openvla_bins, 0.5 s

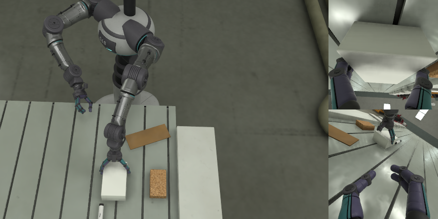R -319 3 1636, 39 89 -23, -68 11 -73, 22, tips 0 -17 96, 8 16 96, -8 16 96. L -191 238 1530, -6 90 43, 100 4 6, 83, tips 0 56 93, 8 -53 94, -8 -47 96. Camera 1447, 7 -57 -82

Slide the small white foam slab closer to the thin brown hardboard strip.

128 128 128 128 128 128 69 128 128 128 128 128 128 128 128 128 127 122 132 129 123 121 224 128 109 132 128 142 132 128 142 129
